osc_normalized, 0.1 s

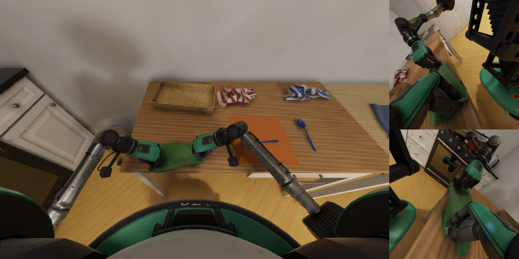R 331 -27 838, 1 4 -100, 4 100 5, 0, tips 15 38 126, 25 50 125, 7 50 126, -10 40 66, -22 39 59. L 297 166 836, 1 -2 -100, 0 100 -2, 0, tips 14 -35 126, 23 -47 124, 6 -48 126, -10 -41 65, -21 -39 59. Base. Head 0 52. Camera 94 0 1376, 58 0 -82, 0 -100 0

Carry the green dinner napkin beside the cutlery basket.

[0.001, 0.001, 0.006, 0.000, 0.000, 0.000, 1.00, 0.005, 0.031, -0.016, -0.008, -0.017, -0.003, -0.004, -0.018, -0.012, 0.000, -0.001, -0.011, 0.000, 0.000, 0.000, 0.000, 0.001, 0.006, 0.000, 0.000, 0.000, 1.00, 0.000, -0.006, -0.001, 0.000, 0.000, 0.000, 0.000, 0.000, 0.000, 0.000, 0.000, -0.008, 0.000, 0.000, 0.000, 0.000, 0.000, 0.000, 0.000, 0.000]
